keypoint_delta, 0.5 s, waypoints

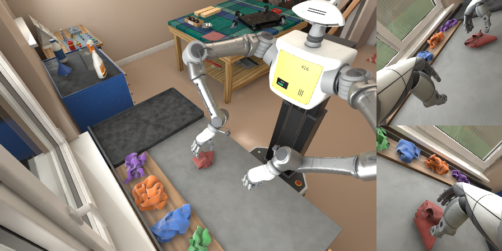R 22 982 740, 2 100 -8, -94 -1 -35, 71, tips 11 7 134, 25 95 136, 7 93 135, -11 94 131. L 231 930 507, 0 100 0, 99 -1 11, 23, tips 14 -23 134, 17 -79 136, 7 -47 80, -11 -44 72. Base. Camera 1061, -5 72 70, 100 7 0

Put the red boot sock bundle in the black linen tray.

R505528491477501510515501522t501510500i500488500m500491500r500490500 L500500500505500501496500500t500500500i500500500m500500500r499500499 B500500500
